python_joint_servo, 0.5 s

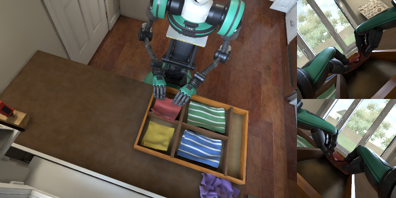R joints 8 17 -26 117 -5 -23 20, 544 -31 821, 66 30 -68, 63 27 73, 0, tips 16 36 125, 23 50 126, 5 49 126, -13 47 122, -27 49 110. L joints 5 14 -20 117 7 -22 5, 546 48 820, 66 -30 -69, -63 26 -73, 0, tips 16 -37 126, 23 -51 126, 5 -51 127, -13 -49 122, -27 -49 109. Torso joints 190. Base. Camera 1083 -18 1764, -47 -8 -88, -30 95 7
right.servo_j([0.136, 0.297, -0.451, 2.036, -0.092, -0.402, 0.346])
right.gripper.move(0.000)
right.move_thumb(0.016, 0.036, 0.125)
right.move_index(0.023, 0.050, 0.126)
right.move_middle(0.005, 0.049, 0.126)
right.move_ring(-0.013, 0.047, 0.122)
right.move_little(-0.027, 0.049, 0.110)
left.servo_j([0.087, 0.245, -0.357, 2.043, 0.126, -0.388, 0.087])
left.gripper.move(0.000)
left.move_thumb(0.016, -0.037, 0.126)
left.move_index(0.023, -0.051, 0.126)
left.move_middle(0.005, -0.051, 0.127)
left.move_ring(-0.013, -0.049, 0.122)
left.move_little(-0.027, -0.049, 0.109)
torso.move(0.190)
base.move(0.000, 0.000, 0.000)

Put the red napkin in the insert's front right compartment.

right.servo_j([0.134, 0.307, -0.457, 2.052, -0.077, -0.446, 0.348])
right.gripper.move(0.001)
right.move_thumb(0.019, 0.068, 0.110)
right.move_index(0.019, 0.032, 0.117)
right.move_middle(0.005, 0.039, 0.121)
left.servo_j([0.077, 0.246, -0.356, 2.059, 0.130, -0.424, 0.093])
left.move_thumb(0.019, -0.072, 0.110)
left.move_index(0.019, -0.032, 0.118)
left.move_middle(0.005, -0.041, 0.121)
left.move_ring(-0.012, -0.047, 0.122)
